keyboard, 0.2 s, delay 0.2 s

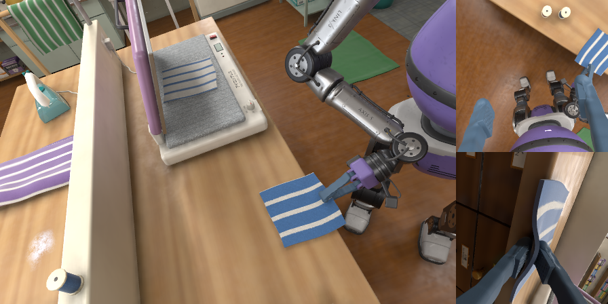R 120 647 311, -86 43 -27, -41 -90 -13, 3. L 261 266 75, 0 100 0, -88 0 47, 100. Camera 657, -16 79 59, 98 20 0

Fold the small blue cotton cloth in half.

R> a7 r11 s2 i3 l8 x3
